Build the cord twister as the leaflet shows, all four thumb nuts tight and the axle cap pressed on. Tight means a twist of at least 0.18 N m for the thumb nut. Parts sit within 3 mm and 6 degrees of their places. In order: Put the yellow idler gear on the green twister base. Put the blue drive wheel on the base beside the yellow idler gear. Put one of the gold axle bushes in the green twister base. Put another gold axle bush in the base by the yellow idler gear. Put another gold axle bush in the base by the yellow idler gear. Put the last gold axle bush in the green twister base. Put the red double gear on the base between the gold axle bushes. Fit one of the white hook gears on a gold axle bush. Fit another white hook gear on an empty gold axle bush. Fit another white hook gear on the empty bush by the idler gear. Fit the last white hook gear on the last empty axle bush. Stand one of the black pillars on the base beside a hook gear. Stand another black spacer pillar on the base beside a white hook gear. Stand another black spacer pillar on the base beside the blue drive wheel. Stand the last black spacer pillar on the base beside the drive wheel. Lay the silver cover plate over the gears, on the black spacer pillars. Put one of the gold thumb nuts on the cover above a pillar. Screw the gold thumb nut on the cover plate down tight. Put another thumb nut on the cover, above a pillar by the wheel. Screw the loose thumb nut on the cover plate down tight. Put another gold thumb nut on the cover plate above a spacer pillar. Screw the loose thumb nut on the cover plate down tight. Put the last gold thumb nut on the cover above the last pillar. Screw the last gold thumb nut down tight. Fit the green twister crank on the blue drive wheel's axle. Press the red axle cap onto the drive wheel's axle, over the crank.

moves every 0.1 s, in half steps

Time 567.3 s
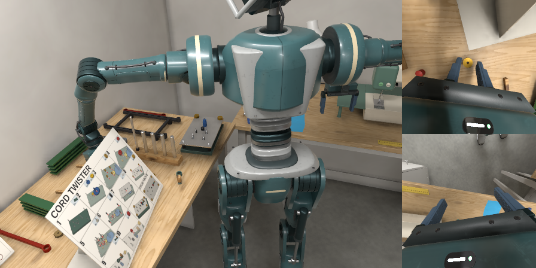C532 R628675553500600500400500497110e682594506 L397704507524595482439501421034e413590487

L500510500
L500512500
L500512503
L500510503
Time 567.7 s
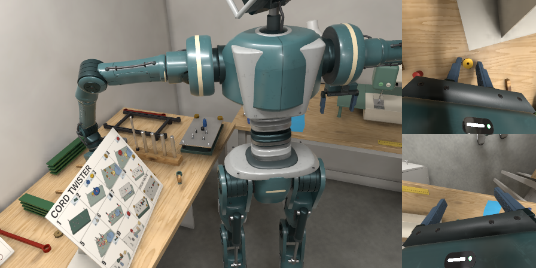C532 R628675553500600500400500497110e682594506 L397707508524595482439501421034e413592489

L500510500
L500512500
L500512500
L501512501
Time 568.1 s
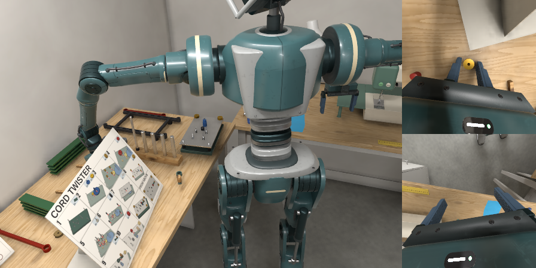C532 R628675553500600500400500497110e682594506 L397709508524595482439501421034e413594490

L501510501
L500508500
L500504500
hold
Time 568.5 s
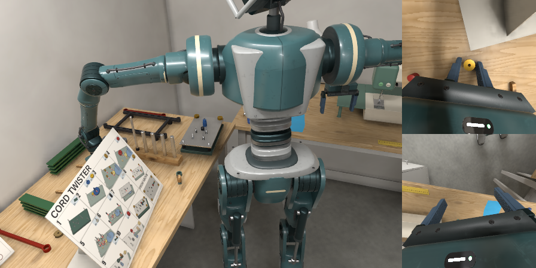C532 R628675553500600500400500497110e682594506 L397711508524595482439501421034e413595491

hold
L500500500500500500496
hold
L500500500500500500496
hold
